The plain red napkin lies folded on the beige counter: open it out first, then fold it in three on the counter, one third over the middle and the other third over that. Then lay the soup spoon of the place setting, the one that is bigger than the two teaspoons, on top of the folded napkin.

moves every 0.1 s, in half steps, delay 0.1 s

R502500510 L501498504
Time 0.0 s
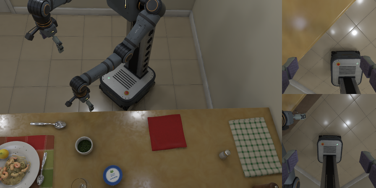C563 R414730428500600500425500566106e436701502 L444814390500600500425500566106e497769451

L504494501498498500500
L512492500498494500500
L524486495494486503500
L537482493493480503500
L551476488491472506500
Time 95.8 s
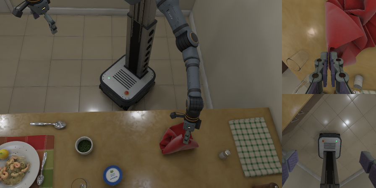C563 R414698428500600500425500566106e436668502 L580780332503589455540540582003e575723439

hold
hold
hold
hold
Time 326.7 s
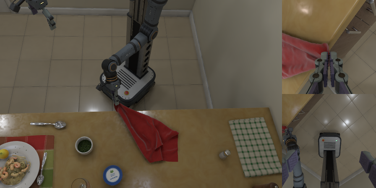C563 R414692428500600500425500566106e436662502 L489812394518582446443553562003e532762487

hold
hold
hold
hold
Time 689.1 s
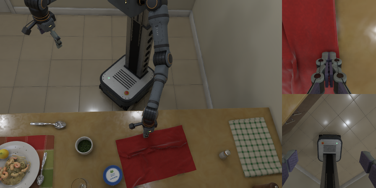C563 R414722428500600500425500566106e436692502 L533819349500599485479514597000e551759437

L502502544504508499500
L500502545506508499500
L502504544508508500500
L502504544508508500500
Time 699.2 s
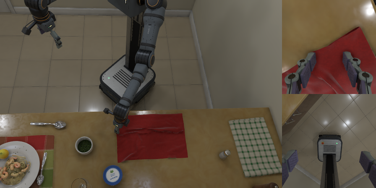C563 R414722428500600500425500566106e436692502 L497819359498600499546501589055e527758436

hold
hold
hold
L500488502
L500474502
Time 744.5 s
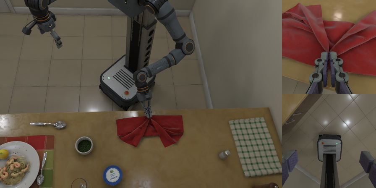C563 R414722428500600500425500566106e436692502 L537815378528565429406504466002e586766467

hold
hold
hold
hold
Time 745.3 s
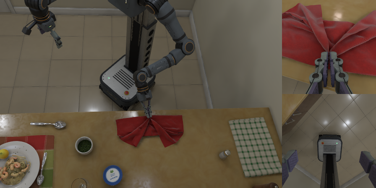C563 R414722428500600500425500566106e436692502 L537815378528565429406504466002e586766467

hold
L501496504498500500512
hold
hold
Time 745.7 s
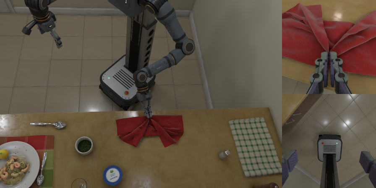C563 R414722428500600500425500566106e436692502 L537815378528565429406504466002e586766467

L500496502500500500500
hold
hold
L499496506
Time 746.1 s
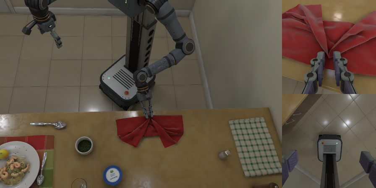C563 R414722428500600500425500566106e436692502 L537814378528565429406504466016e586766467

L500494512
L498488521
L499480527
L499468529
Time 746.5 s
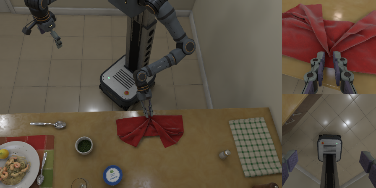C563 R414722428500600500425500566106e436692502 L537814379528565429406504466016e586766467

L500456522
L501454514
hold
hold
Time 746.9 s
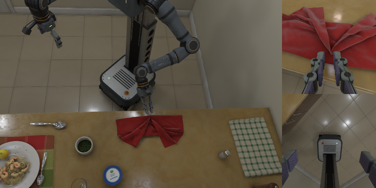C563 R414722428500600500425500566106e436692502 L537808382528564429406503466016e590759463

L501492504
hold
hold
hold
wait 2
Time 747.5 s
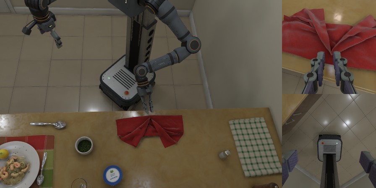C563 R414722428500600500425500566106e436692502 L537807382528565429406504466016e591756462

L502496502
hold
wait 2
L502490498502498502516
L501484494505494503500
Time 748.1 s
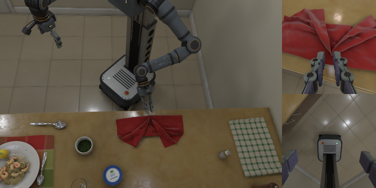C563 R414722428500600500425500566106e436692502 L537807382528565429406504466016e591756461

L503470485509488506500
L508462476514484508500
L512456465518478511500
L516458456523476512500
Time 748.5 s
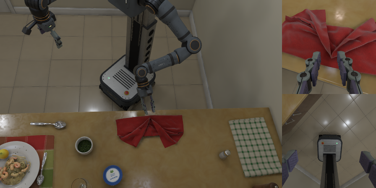C563 R414722428500600500425500566106e436692502 L537804380530568433407503462032e591753458

L523468449521472514500
L529480441521470516500
L536490432518468517500
L544496424518468517500
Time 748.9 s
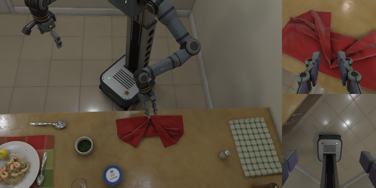C563 R414722428500600500425500566106e436692502 L540799372533577445413502450032e587751452

L551498417515468515500
L557500414515466515500
L559500413513466516500
L557502418513468514500
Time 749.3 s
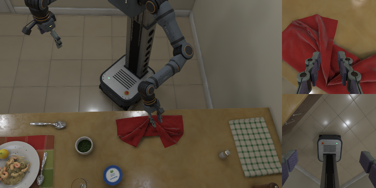C563 R414722428500600500425500566106e436692502 L547799359534585459423500436032e578756447

L555512424511472512500
L552522431510476510500
L548536442508482509500
L542544453505486507500
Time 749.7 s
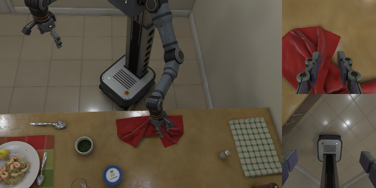C563 R414722428500600500425500566106e436692502 L556801347533590471435500424032e564757440

L532544465503490506500
L524536475
L516522487500496502500
hold
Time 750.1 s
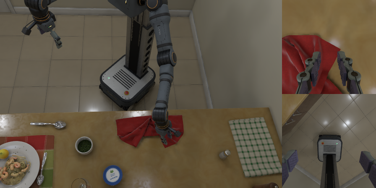C563 R414722428500600500425500566106e436692502 L561808339531592477440500420032e554753434

hold
L503498504498500498500
hold
hold
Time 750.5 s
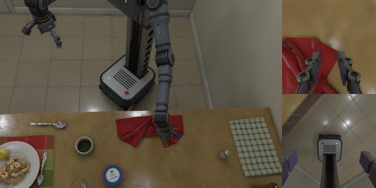C563 R414722428500600500425500566106e436692502 L562809338531593478441500420032e552752433

L501500506
L501504506
L503512507
L506518509
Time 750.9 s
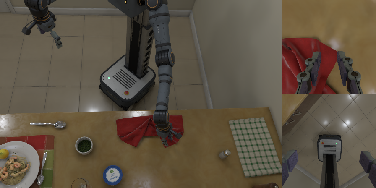C563 R414722428500600500425500566106e436692502 L563810338531592477441500420032e552753433

L508524509
L508526509
L505528507
L503526507
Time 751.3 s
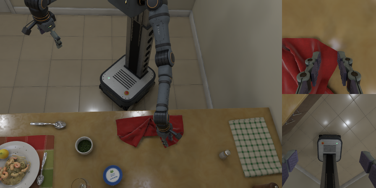C563 R414722428500600500425500566106e436692502 L563813339531592477441500420032e552753433

L499520506
L499514506
L499508504
hold
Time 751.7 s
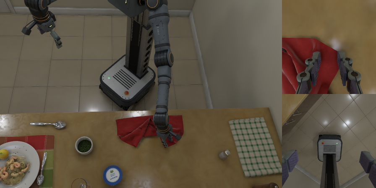C563 R414722428500600500425500566106e436692502 L564817339531592477441500420032e551753433

hold
hold
hold
hold
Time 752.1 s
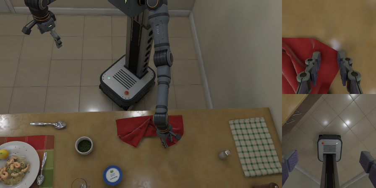C563 R414722428500600500425500566106e436692502 L564818339531592477441500420032e550753433

L499502506
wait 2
L504502511500500500490
L509502517500500500490
L510502518500500500490
L507502515500500500490
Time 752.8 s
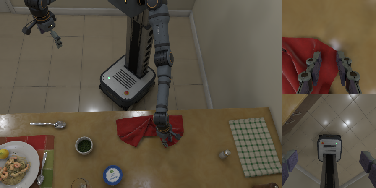C563 R413722428500600500425500566106e436692502 L564818339531592476441500420023e551754433

L504502511502500500495
hold
hold
hold
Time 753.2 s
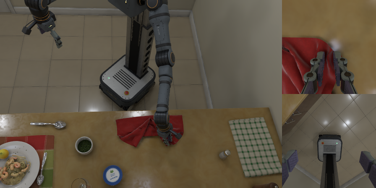C563 R414722428500600500425500566106e436692502 L565818340531592477440500420016e553755435

hold
hold
L507502513500500500492
L509502517500500500492
L510502518500500500492
